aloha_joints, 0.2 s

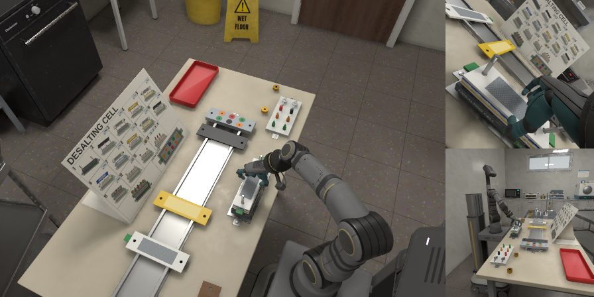R joints 43 -14 -5 129 39 48 -72, 340 -179 62, 0 4 -100, 100 2 1, 32, tips 12 9 92, 13 70 93, 5 37 52. Torso joints 386. Base. Camera 190 391 1033, 24 -54 -80, -92 -40 0
[0.759, -0.242, -0.090, 2.249, 0.683, 0.835, -1.254, 0.40, 0.012, 0.009, 0.092, 0.013, 0.070, 0.093, 0.005, 0.037, 0.052, 0.386, 0.000, 0.000, 0.000]

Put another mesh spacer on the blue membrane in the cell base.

[0.758, -0.240, -0.091, 2.249, 0.684, 0.834, -1.256, 0.36, 0.013, 0.009, 0.092, 0.013, 0.069, 0.093, 0.005, 0.038, 0.052, 0.386, 0.000, 0.000, 0.000]
